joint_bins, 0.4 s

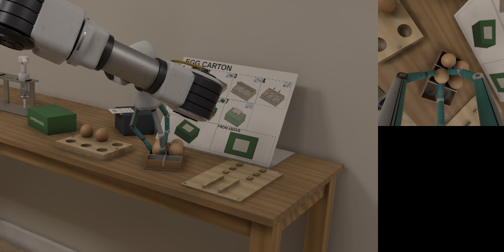R joints 60 40 -76 111 47 -86 135, 621 -146 46, 33 -3 -94, 35 -92 15, 34, tips 0 -21 199, 22 13 200, -21 12 200. Torso joints 374. Base. Camera -710 -970 553, 85 46 -27, 49 -87 5

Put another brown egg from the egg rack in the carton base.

128 128 128 127 128 128 128 31 128 120 130 142 134 132 114 134 132 128 128 128 128
